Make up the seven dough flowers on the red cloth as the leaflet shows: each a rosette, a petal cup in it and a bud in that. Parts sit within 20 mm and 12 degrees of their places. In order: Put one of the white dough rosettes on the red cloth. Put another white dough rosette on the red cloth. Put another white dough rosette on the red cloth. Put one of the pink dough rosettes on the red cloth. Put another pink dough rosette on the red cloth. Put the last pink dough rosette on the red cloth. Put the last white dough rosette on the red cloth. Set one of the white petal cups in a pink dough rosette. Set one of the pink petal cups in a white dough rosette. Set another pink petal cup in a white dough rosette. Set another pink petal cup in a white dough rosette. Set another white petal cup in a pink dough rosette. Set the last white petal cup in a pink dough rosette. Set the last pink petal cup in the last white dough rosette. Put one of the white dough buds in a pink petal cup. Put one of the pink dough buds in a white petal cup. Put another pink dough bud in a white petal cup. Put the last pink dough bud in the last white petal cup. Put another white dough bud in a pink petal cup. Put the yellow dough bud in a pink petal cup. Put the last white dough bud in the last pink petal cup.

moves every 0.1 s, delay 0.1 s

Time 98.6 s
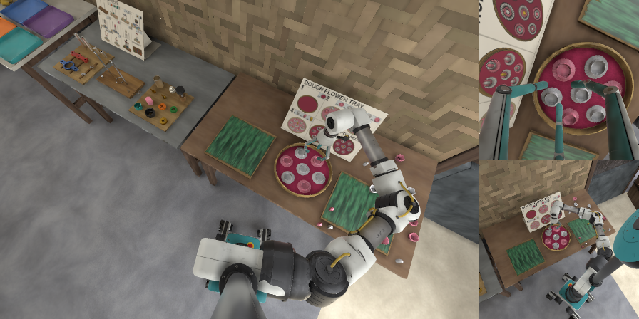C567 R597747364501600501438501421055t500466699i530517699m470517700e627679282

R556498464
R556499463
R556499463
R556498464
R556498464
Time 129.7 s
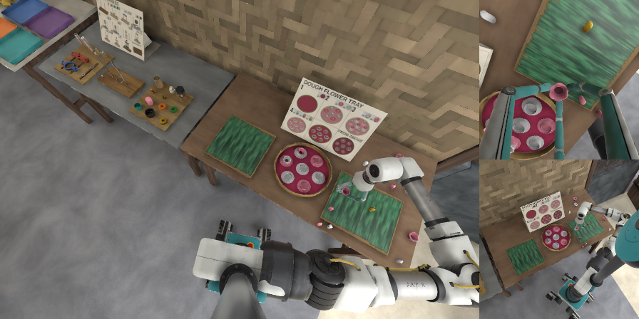C567 R620747315500600500449500414034t500475699i520513699m481511699e643661229

R437498523500499500500i488492496
R438498523
R438499523500498500500
R438499524
R438499524
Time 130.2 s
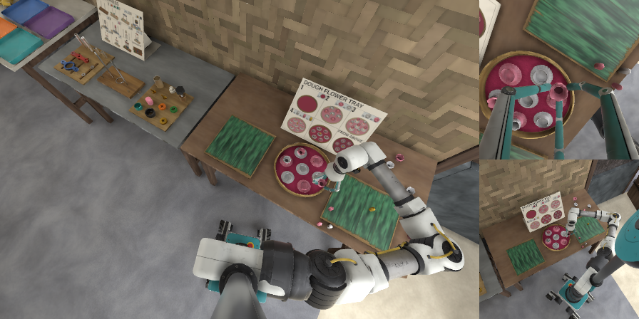C567 R594747326500600500450500413034t500475699i521512699m481511699e641673248

R437499523
R439499522500499500500
R442500521
R451502518e478513539
R461505514501499500500
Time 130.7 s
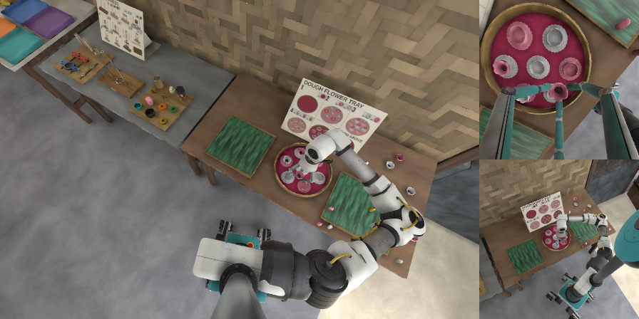C567 R569748335500600500451500413034t500475699i521512699m481511699e631684271

R476509508
R488511503m512490496
R497509500
R499504499
hold
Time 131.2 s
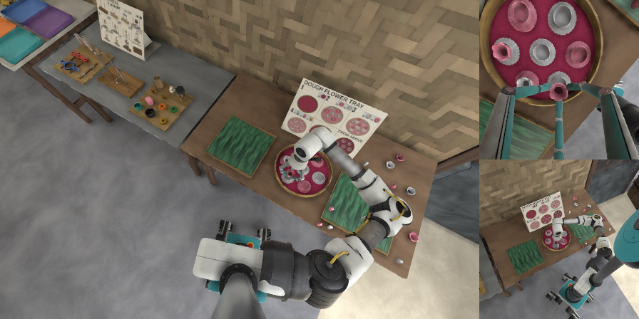C567 R561751338500600500452500412034t500475699i520512699m481511699e626687279

hold
R499507499
R499516499
R499522498
R499522499
R498518499
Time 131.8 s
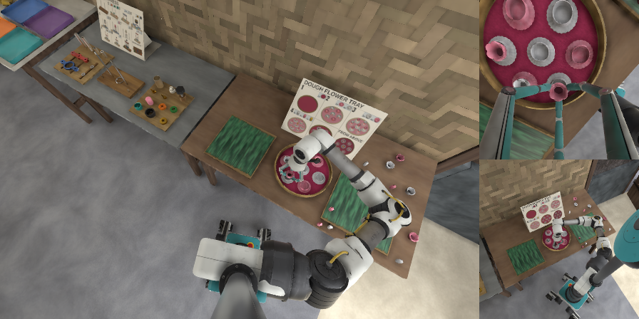C567 R561756338500600500452500412034t500475699i520512699m481511699e626689278

R498514499
hold
hold
R499500499
hold
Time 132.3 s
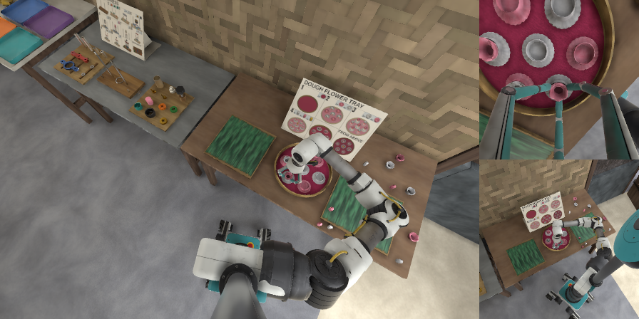C567 R561762338500600500452500412034t500475699i520512699m481511699e625691277

hold
hold
Ri489491496
hold
R500500499
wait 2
R499499499t500505498i494496498m506495498
Rt500501500i500500501m500500501
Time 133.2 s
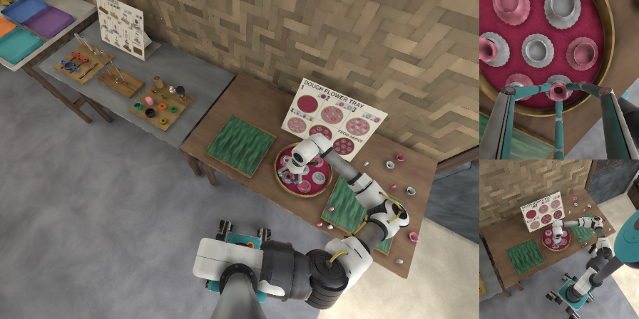C567 R561762338500600500452500412035t500474699i521512699m481511699e626691277

R499498499t500499500i501501500m499501500
R499497499t500499500i502501500m499501500
R499491499t500498500m498501499
R500483499t500497500i502501500m498501500
R505471497t500492500i506504500m491505500
R513464492t500494500i506504500
R528466484i505503500
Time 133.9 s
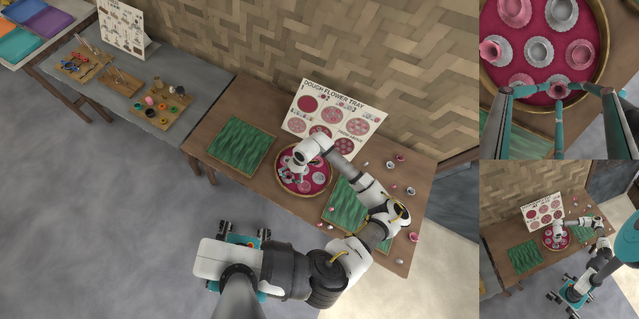C567 R562757338500600500452500412044t500470699i525514699m477513700e626690277

R542474476
R553485470
R557492468
R558497467
R558498468
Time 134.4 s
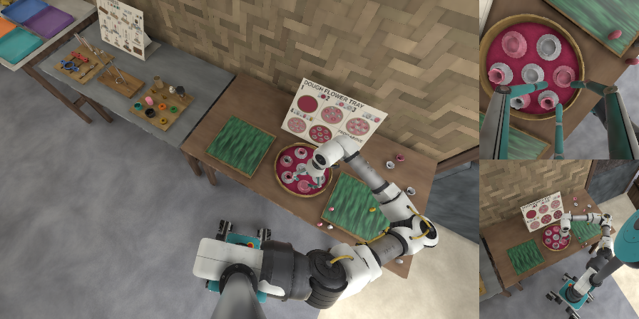C567 R580748328500600501452501412055t500466699i529517699m470517700e637680260

R558499467
R559498468
R559498468
R558498467
R558499467
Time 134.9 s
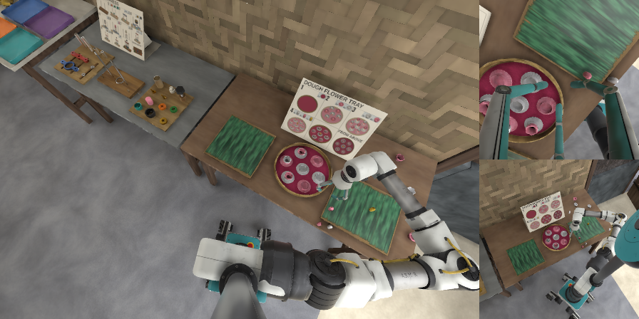C567 R605748315500600500452500412055t500466699i529517699m470517700e643666235

R558499467
R559499468
R559498468
R559498468e493474470
R558498467e492477473
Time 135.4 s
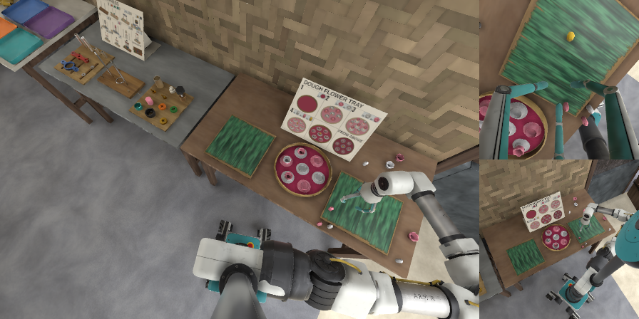C567 R631748302500600500452500412055t500466699i529517699m470517700e642650216

R558498468
R558499467
R559498468
R559498467
R558498467
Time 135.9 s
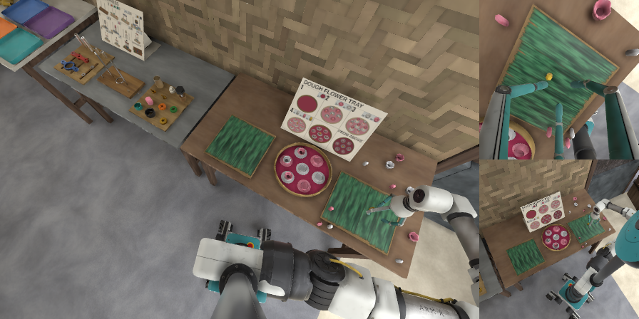C567 R656747288500600500452500412055t500466699i529517699m470517700e639641206

R558498468
R558498467
R558499468e502509501
R556500468
R552502471
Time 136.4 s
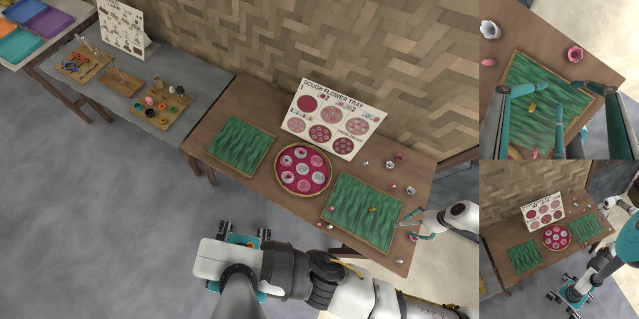C567 R682747274499600500452500412055t500466699i529517699m470517700e637639204

R542508476
R530513483
R516516490
R506514495
R500509498
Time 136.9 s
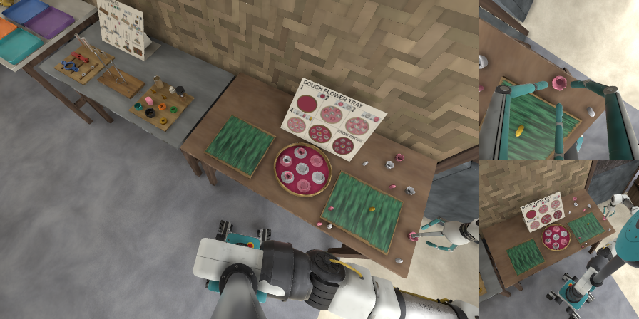C567 R699752265499600500452500412055t500466699i529517699m470517700e639644207

hold
hold
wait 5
R498498500
hold
hold
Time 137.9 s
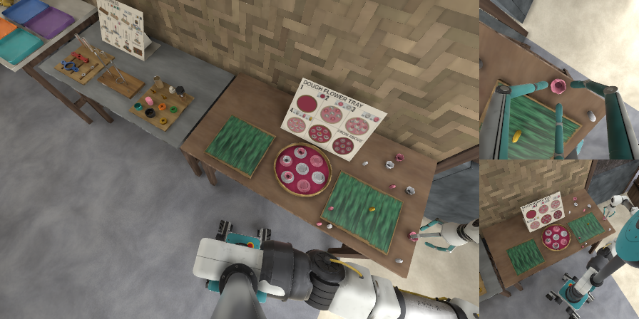C567 R700755265500600500452500412055t500466699i529517699m470517700e639645208

R498506500t500501500i498499500m502499499
R498514501t500505499i493496499m508496498
R498520501499500500500t500501500i499499500m502499500
R499520501t500505499i494497499m506497499
R498517500t500499501i503502501m497502501
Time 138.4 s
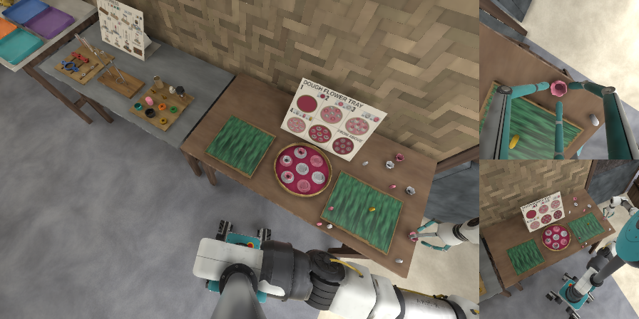C567 R699760265500600500452500412047t500469699i526515699m475515699e639646209

R499514499t500499501
hold
hold
hold
hold
